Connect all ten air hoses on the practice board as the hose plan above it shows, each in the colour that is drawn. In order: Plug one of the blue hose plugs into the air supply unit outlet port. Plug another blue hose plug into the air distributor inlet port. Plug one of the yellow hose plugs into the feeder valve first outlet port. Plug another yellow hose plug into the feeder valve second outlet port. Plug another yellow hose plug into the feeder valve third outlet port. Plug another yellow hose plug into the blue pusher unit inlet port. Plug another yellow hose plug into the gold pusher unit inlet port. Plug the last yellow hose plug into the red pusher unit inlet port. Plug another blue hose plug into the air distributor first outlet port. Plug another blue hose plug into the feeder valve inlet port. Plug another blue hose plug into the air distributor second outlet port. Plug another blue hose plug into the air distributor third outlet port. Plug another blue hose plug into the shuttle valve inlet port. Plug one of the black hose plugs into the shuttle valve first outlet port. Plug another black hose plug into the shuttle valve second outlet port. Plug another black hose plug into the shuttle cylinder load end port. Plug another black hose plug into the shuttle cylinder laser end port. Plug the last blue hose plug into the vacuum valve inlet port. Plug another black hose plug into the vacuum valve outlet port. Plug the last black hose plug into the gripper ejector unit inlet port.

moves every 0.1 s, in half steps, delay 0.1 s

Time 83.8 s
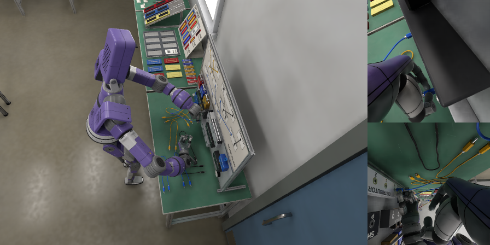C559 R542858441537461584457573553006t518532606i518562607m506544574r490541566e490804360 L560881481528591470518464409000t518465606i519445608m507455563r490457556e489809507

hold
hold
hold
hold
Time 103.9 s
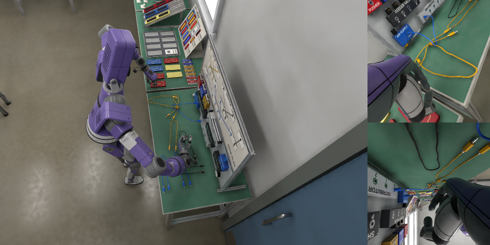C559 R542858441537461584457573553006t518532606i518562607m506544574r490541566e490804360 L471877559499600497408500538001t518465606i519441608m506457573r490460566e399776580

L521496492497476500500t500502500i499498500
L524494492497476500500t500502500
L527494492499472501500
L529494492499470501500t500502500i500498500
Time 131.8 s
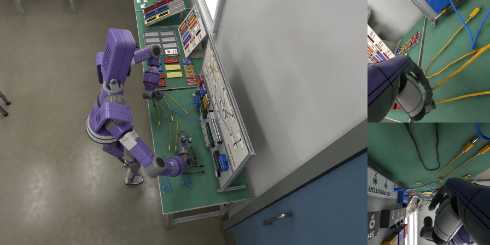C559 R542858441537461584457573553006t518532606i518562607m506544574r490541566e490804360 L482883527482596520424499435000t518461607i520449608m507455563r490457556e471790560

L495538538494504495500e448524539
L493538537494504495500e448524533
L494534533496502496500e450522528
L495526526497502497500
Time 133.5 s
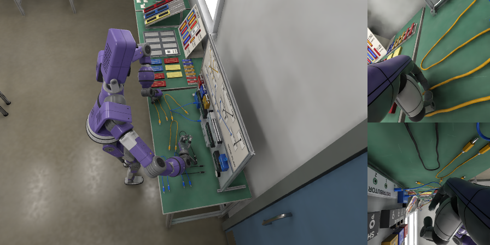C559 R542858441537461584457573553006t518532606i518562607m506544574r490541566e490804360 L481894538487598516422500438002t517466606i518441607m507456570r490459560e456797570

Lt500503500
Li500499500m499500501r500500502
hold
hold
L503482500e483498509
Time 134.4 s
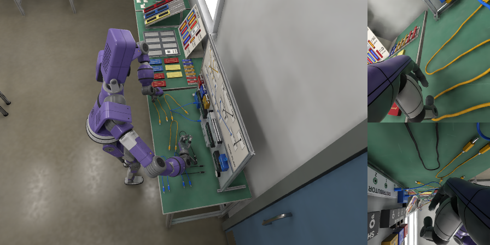C559 R542858441537461584457573553006t518532606i518562607m506544574r490541566e490804360 L484887538488598516422500438010t517471606i518434607m506457574r490460566e449796573

L570484488491500495500
L577494487490500493500
L581500485491500492500
L579506482491498492500e539504479
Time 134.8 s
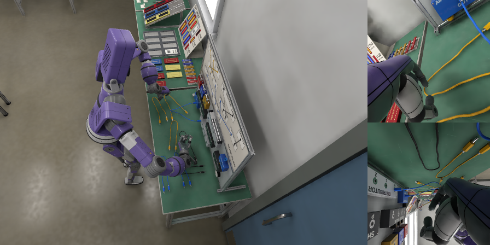C559 R542858441537461584457573553006t518532606i518562607m506544574r490541566e490804360 L497884535491599510422499438010t517471606i518434607m506457574r490460566e451796572

L576514480491496492500
L574520481491496492500
L570526483491496492500
L551520489494498495500e526510478
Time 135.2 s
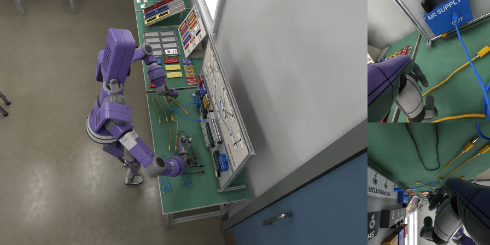C559 R542858441537461584457573553006t518532606i518562607m506544574r490541566e490804360 L514886531496600504423500436010t517471606i518434607m506457574r490460566e460799567

L532510494496500496500
L515502498498500496500
hold
L500500500
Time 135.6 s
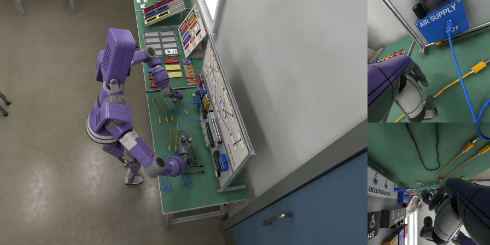C559 R542858441537461584457573553006t518532606i518562607m506544574r490541566e490804360 L522889530499600500424500435010t517471606i518434607m506457574r490460566e464800563

hold
hold
L500504500
L501508501
L501512501
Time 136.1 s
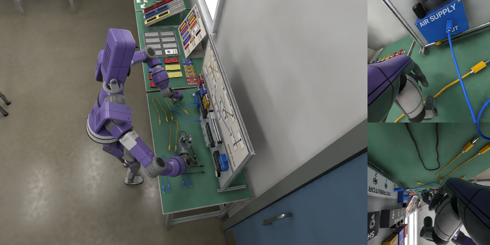C559 R542858441537461584457573553006t518532606i518562607m506544574r490541566e490804360 L523890530500600500424500435010t517471606i518434607m506457574r490460566e464801563

L499516501500498500500
L499520501
L500520500
L500514500
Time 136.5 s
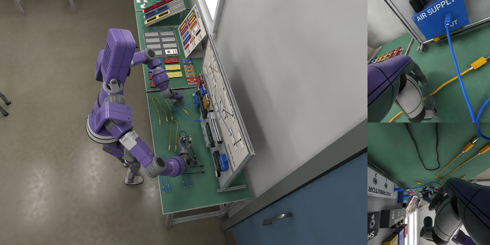C559 R542858441537461584457573553006t518532606i518562607m506544574r490541566e490804360 L523894530500600500424500435010t517471606i518434607m506457574r490460566e464803562

L500508500
hold
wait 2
L500502500
hold
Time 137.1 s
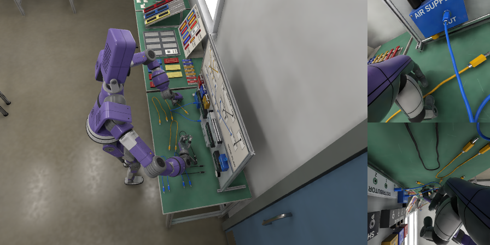C559 R542858441537461584457573553006t518532606i518562607m506544574r490541566e490804360 L523895530500600500424500435010t517471606i518434607m506457574r490460566e464804561

L500502500
L500502500
L500504500
hold
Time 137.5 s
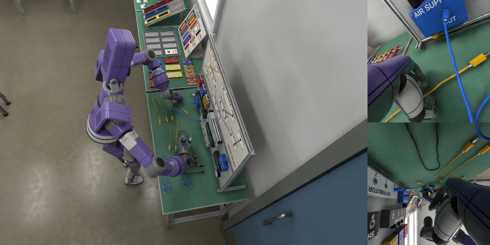C559 R542858441537461584457573553006t518532606i518562607m506544574r490541566e490804360 L523896530500600500424500435010t517471606i518434607m506457574r490460566e464804561

L501502499
L501502499
L500504500
Li500501501
hold
L500502500499500501500
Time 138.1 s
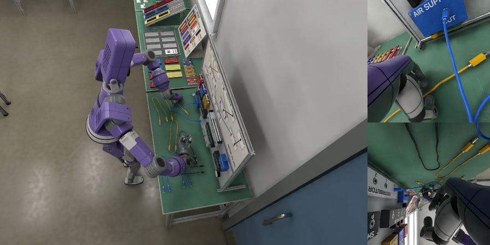C559 R542858441537461584457573553006t518532606i518562607m506544574r490541566e490804360 L523896530500600500424500435010t517471606i518435607m506457574r490460566e464805561

hold
hold
L499504499500500500500t500495500i500505501
L499502499
hold
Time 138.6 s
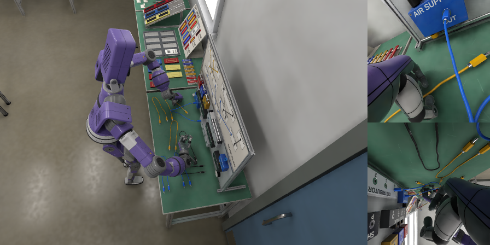C559 R542858441537461584457573553006t518532606i518562607m506544574r490541566e490804360 L523896530500600500425500434007t517469606i518437608m506457574r490460566e464804561

Lt500498500i501505500
Li501505500
Lt500498500i500505500
Lt500498500i500505500
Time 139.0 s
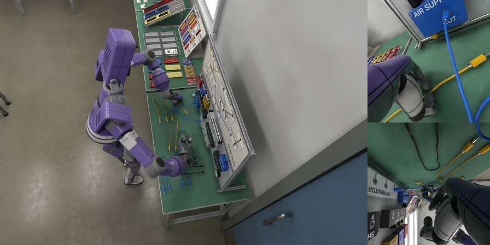C559 R542858441537461584457573553006t518532606i518562607m506544574r490541566e490804360 L523896530500600500424500434001t517465607i519442608m506457574r490460566e464805561

Lt500497500i500505500
Lt500497500i501505500
Lt500497500i501505500
Lt500496500i501505499
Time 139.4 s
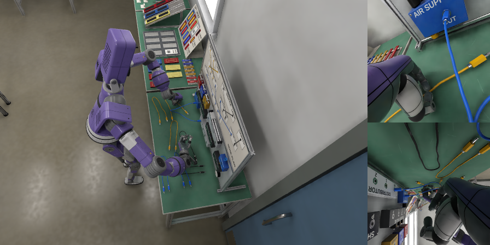C559 R542858441537461584457573553006t518532606i518562607m506544574r490541566e490804360 L523896530500600500424500434000t517462607i519446608m506457574r490460566e464804561

Li500505498
Lt500495499i500505498
L497502500t500499498i500502498
Lt501496497i501505497m500500498r500500498
Lt501495497m500500497r500500497
Lm500500497r500500497
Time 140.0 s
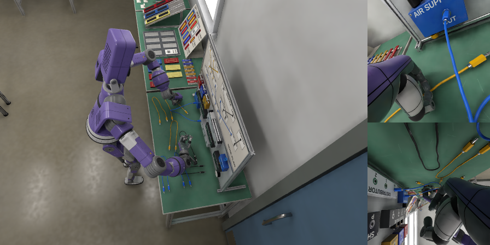C559 R542859441537461584457573553006t518532606i518562607m506544574r490541566e490804360 L523896530500600500424500435000t518461607i519447608m506457573r490460565e464804561

Lm500500497r500500497
Lm500500497r500500497
L500498500t500493497i501507497m500500497r500500497
L497494500t501493496i502507496m500500497r500500497
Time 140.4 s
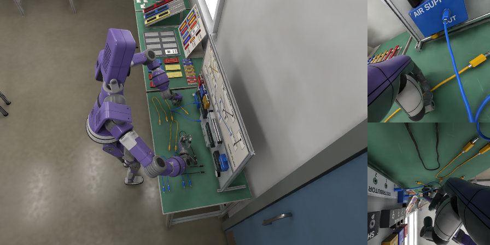C559 R542858441537461584457573553006t518532606i518562607m506544574r490541566e490804360 L523896530500600500424500435000t518461607i519448608m506457569r490460561e464804561

L497490500m500500497r500499497
L499488499m500500497
L501488499r500499498
L503486500m500499498r500499499
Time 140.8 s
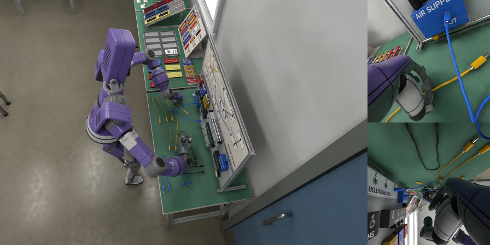C559 R542858441537461584457573553006t518532606i518562607m506544574r490541566e490804360 L522894530500600500424500435000t519461607i522448608m506457565r490459557e463803562

L503488500r500499499
L501494501m500499499r500499499
Lr500499499
hold
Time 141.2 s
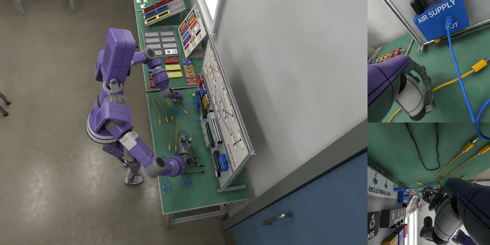C559 R542858441537461584457573553006t518532606i518562607m506544574r490541566e490804360 L523892530500600500424500434000t519461607i522448608m506456563r490458556e463803562

hold
L496500507
L491500516
L485500525
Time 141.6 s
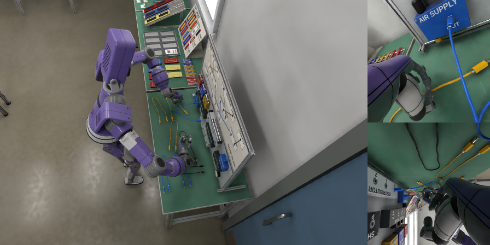C559 R542858441537461584457573553006t518532606i518562607m506544574r490541566e490804360 L522892531500600500424500434000t519461607i522448608m506455563r490457556e463802563

L480500533
L479500535
L479498538e475486521
L480498536
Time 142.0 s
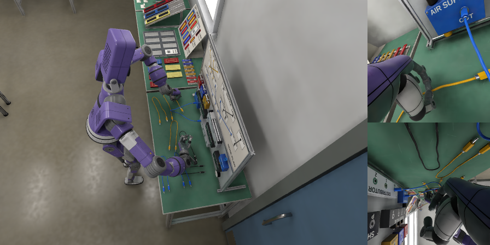C559 R542858441537461584457573553006t518532606i518562607m506544574r490541566e490804360 L517892539500600500424500435000t519461607i522448608m506455563r490457556e456800568

L482498538
L479502541
L480502539
L482502535
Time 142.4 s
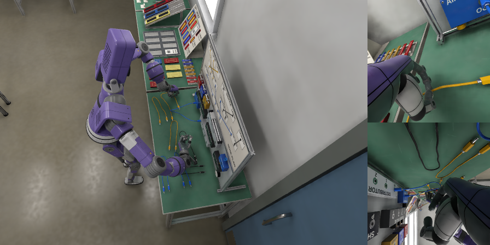C559 R542858441537461584457573553006t518532606i518562607m506544574r490541566e490804360 L514892546500600500424500434000t519461607i522448608m506455563r490457556e452798571

L483500533
L483506530e482490511
L486512528
L491512519
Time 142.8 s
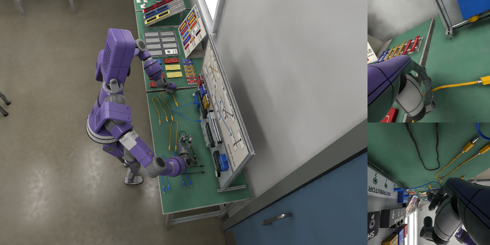C559 R542858441537461584457573553006t518532606i518562607m506544574r490541566e490804360 L510893554500600500424500435000t519461607i522448608m506455563r490457556e446796574

L495512512
hold
hold
hold
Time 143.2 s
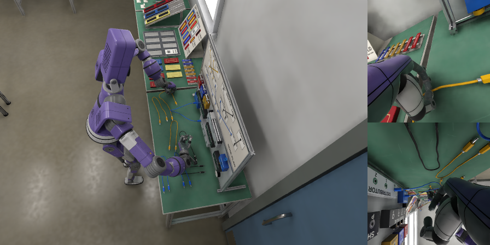C559 R542858441537461584457573553006t518532606i518562607m506544574r490541566e490804360 L509894555500600500424500435000t519461607i522448608m506455563r490457556e445797575

L500502500
L500504500t499494497i498505497m500500501r500500502
Lt499501499i498498499m500501506r500501505
Lt499510500i497489500m500501509r500502508
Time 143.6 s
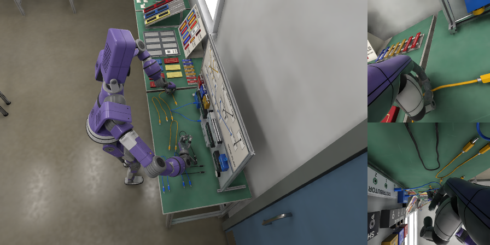C559 R542858441537461584457573553006t518532606i518562607m506544574r490541566e490804360 L509895555500600500424500435000t518461606i520447608m506456565r490458558e445797574

Lt500511501i498487500m500499507r500501505
Lt500510501i498489500m500500505r500501505
Lt500504500i499495500m500500502
Lt500500499i500499500
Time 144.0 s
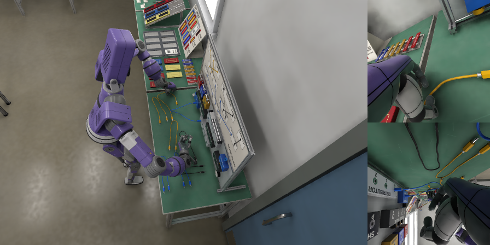C559 R542858441537461584457573553006t518532606i518562607m506544574r490541566e490804360 L509895555500600500424500435012t518472607i518434608m506456573r490459565e445797574

Lm500500501
hold
hold
L497482497
L495462493500502500500i500501500
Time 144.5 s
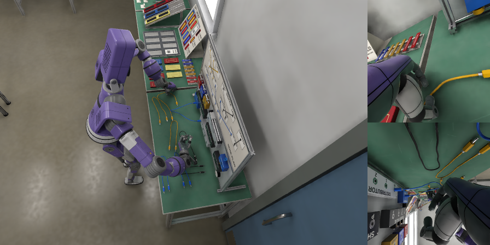C559 R542859441537461584457573553006t518532606i518562607m506544574r490541566e490804360 L509894555500600500424500434011t518471606i518434608m506456574r490460566e445796575

L493450478500504500500
L491448462500506500500
L488460442500510500500e504488501
L487474426500514500500
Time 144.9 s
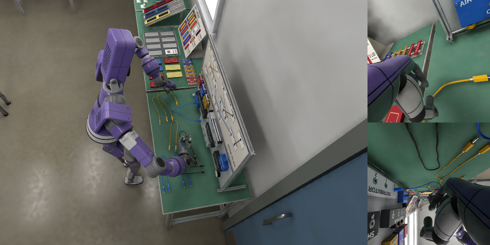C559 R542858441537461584457573553006t518532606i518562607m506544574r490541566e490804360 L507884549500600500422500437011t518471606i518435608m506456574r490460566e442793577

L487482417500516500500
L485480416500516500500
L481482417499516501500e533508484
L479488416499516501500
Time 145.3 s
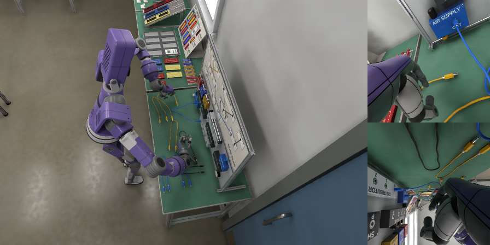C559 R542858441537461584457573553006t518532606i518562607m506544574r490541566e490804360 L503879529500600500414500448011t518471606i518435608m506456574r490460566e448795574

L482494413499518499500
L485502416497518497500
L491520418493520496500e534530469
L498536419490524493500
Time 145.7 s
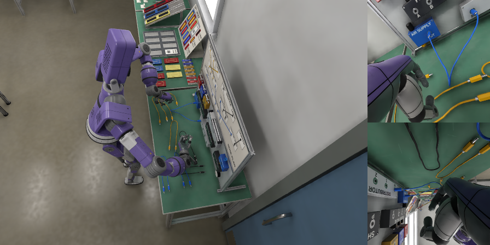C559 R542858441537461584457573553006t518532606i518562607m506544574r490541566e490804360 L500880510502600497408501461011t518471606i518435608m506456574r490460566e457801568

L503548426490524491500
L504550430488524489500e520540467
L505538445490520493500t500497499i500503499m500500499r500500499
L503522464493512496500t499500500i499500500m500500501r500500501
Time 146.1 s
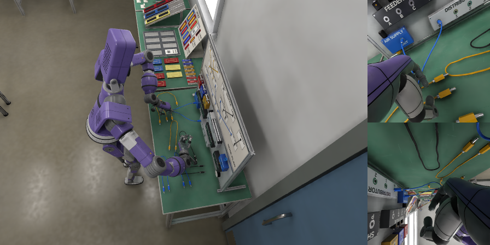C559 R542859441537461584457573553006t518532606i518562607m506544574r490541566e490804360 L501889495507599489403504477010t518471606i518436608m506456574r490460565e461808561

L502510483t500500501i499500500m500500501r500500501
hold
hold
hold
L500502500
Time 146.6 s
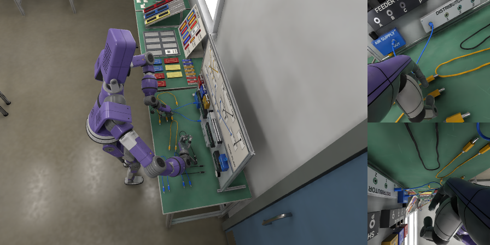C559 R542858441537461584457573553006t518532606i518562607m506544574r490541566e490804360 L502891493508599487402505479010t518471607i517435608m506457575r490460566e461810560

L500506500
L500512500
L500514500
L501516499
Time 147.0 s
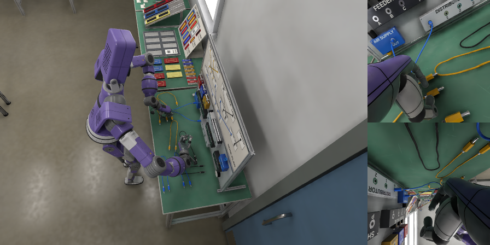C559 R542858441537461584457573553006t518532606i518562607m506544574r490541566e490804360 L502893493508599487402505479010t518471607i517435608m506457575r490460566e461811559

L501516499
L500512500
L500506500
hold
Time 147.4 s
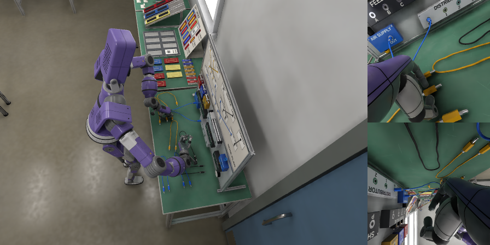C559 R542858441537461584457573553006t518532606i518562607m506544574r490541566e490804360 L502895493508599487402505479010t518471607i517435608m506457575r490460566e461812559

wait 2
L500502500
hold
L500504500
hold
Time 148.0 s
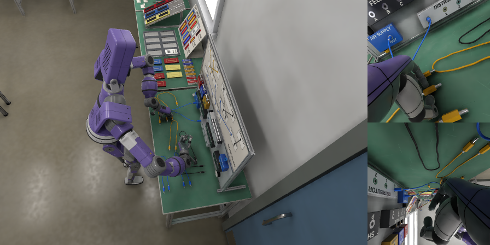C559 R542858441537461584457573553006t518532606i518562607m506544574r490541566e490804360 L502896493508599487402505479010t518471607i517435608m506457575r490460566e461813558

hold
L500504500
L500502500
hold
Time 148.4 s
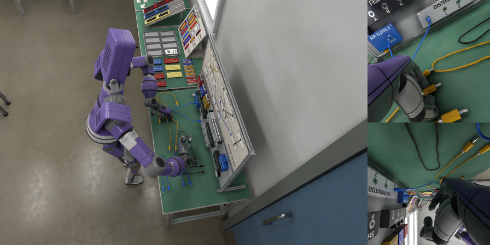C559 R542858441537461584457573553006t518532606i518562607m506544574r490541566e490804360 L502896493508599487402505479009t518470606i517435608m506457575r490460566e461813558

L500502500
hold
hold
Lt500495500i501505500
hold
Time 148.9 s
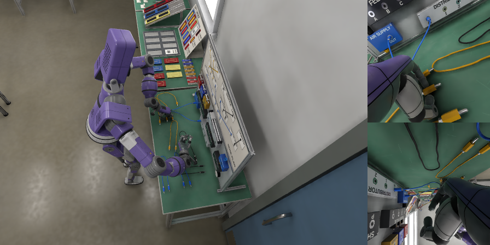C559 R542858441537461584457573553006t518532606i518562607m506544574r490541566e490804360 L502896493507599487402505479008t518470606i518436608m506457575r490460566e461813558

Lt500496500i501505500
Li500505500
Lt500499500i500505500
Lt500502500i500501499m500500499
Lt500499499i501502498m500500498r500500498
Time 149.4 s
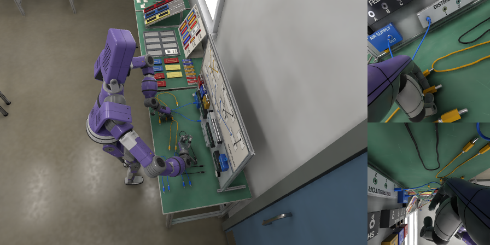C559 R542858441537461584457573553006t518532606i518562607m506544574r490541566e490804360 L502896493508599487402505479003t518467606i518442608m506457575r490460566e461813558

Li501503498m500500497r500500497
Lt500497499i500504499m500500497r500500497
L500502500t500497499i500504499m500500497r500500497
Lt500497499m500500497r500500497
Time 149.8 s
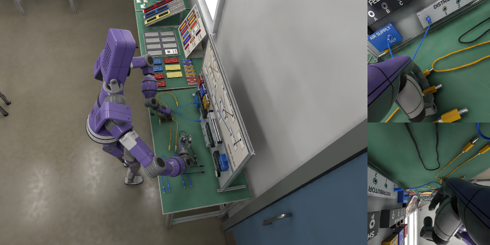C559 R542858441537461584457573553006t518532606i518562607m506544574r490541566e490804360 L502896493508599487402505479002t518466606i518443608m506456571r490460563e461813558

Lm500500497r500500497
Lm500500497r500500497
hold
Lm500500497r500499498
L500496500m500499499r500499499
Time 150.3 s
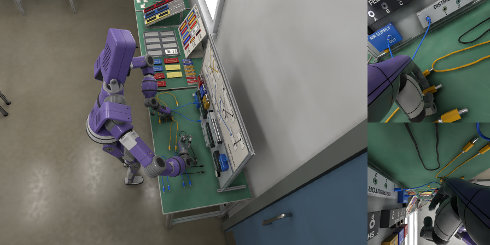C559 R542858441537461584457573553006t518532606i518562607m506544574r490541566e490804360 L502896493508599487402505479001t518466606i518443608m506456567r490459559e461813558

L501490499m500500501r500499501
L501484499t500496499i501505498m500500502r500500502
L500480500m500500502r500500502
L499480501t500495498i501505498
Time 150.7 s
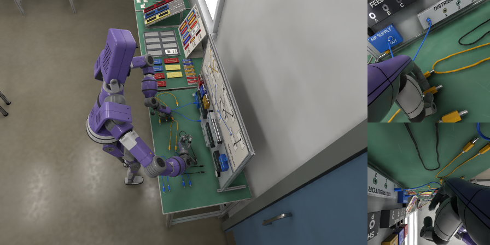C559 R542858441537461584457573553006t518532606i518562607m506544574r490541566e490804360 L502894492508599487402505479001t518466606i519444608m506456567r490459560e461812559

L500482503t500494497i501506497m500500499r500500499
L500482500t500495498m500500497r500499498
L500482500r500499497
L500486500m500500497
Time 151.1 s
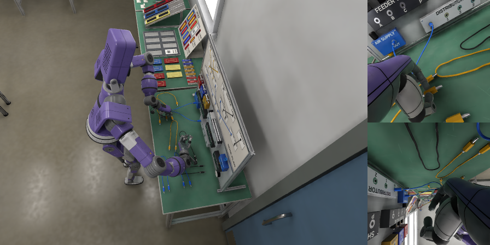C559 R542858441537461584457573553006t518532606i518562607m506544574r490541566e490804360 L502890493508599487402505479000t518465606i519444608m506456566r490458559e461810560

Lm500499498r500499498
hold
hold
L500486506500496500500
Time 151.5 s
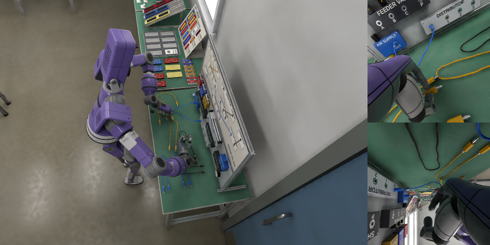C559 R542858441537461584457573553006t518532606i518562607m506544574r490541566e490804360 L502888493508599487402505479001t518465606i519444608m506455563r490457556e460810561

L502470510499490501500e503480508
L503452514497484506500
L505438518498480509500
L504434520498478509500t500494497m500500499
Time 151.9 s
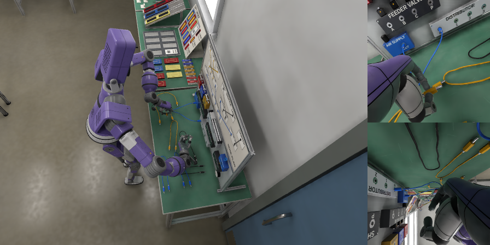C559 R542858441537461584457573553006t518532606i518562607m506544574r490541566e490804360 L502878496506599486405501468001t518465606i519444608m506455563r490457556e460805563

L505432521499478507500t500493496i501507496e503466514
L506440520498476509500t501492496
L509452517496476507500t501491495i502509495
L516466518495472506500t501490495i502510495
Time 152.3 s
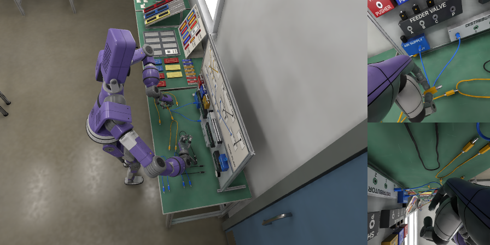C559 R542859441537461584457573553006t518532606i518562607m506544574r490541566e490804360 L503867500503599485412496453001t518465606i519444608m506455562r490457556e461799566

L519482518493470505500t501491495i502508495
L522488517492470503500t501494497i501505497e506490500
L522490517492470503500t500495497
L523488516490470505500
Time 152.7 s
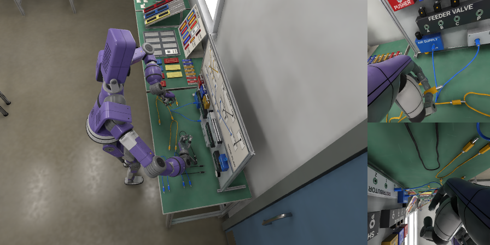C559 R542858441537461584457573553006t518532606i518562607m506544574r490541566e490804360 L508862504504598479426489434001t518465606i519444608m506455562r490457556e462797566

L523488516490468505500
L522488517492470503500
L522488517492470503500
L523488519492470503500
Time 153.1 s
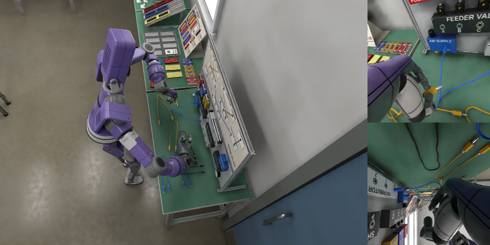C559 R542858441537461584457573553006t518532606i518562607m506544574r490541566e490804360 L513859507507596473444482419001t518465606i519444608m506455562r490457556e462796566

L523490519492470503500
L522492517492470503500e507494498
L523492516492468503500
L523490516492470503500
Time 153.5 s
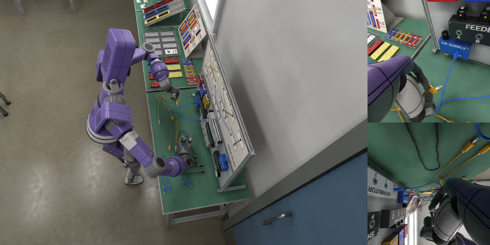C559 R542859441537461584457573553006t518532606i518562607m506544574r490541566e490804360 L518857511511594469465475410001t518465606i519444608m506455562r490457556e464796565

L525490517490470502500
L530496517490470502500
L539500514492468500500
L547504514491468498500t501493497
